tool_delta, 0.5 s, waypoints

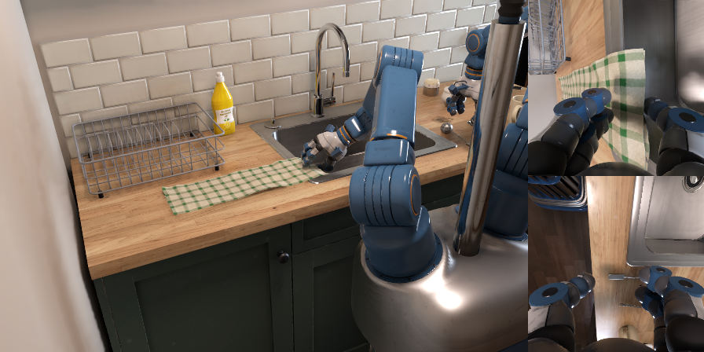R 583 558 1362, -3 100 8, -39 -9 92, 50, tips 0 -37 116, 15 36 117, -15 36 117. L 112 669 1308, -78 62 7, 61 74 27, 35, tips 0 43 116, 15 -15 119, -15 -14 121. Camera 1604, -2 48 88, 100 5 0

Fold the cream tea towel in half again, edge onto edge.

R500500500500500500499t500500500i500500500m500500500 L500500500500500500492t500500500i500508500m500508498
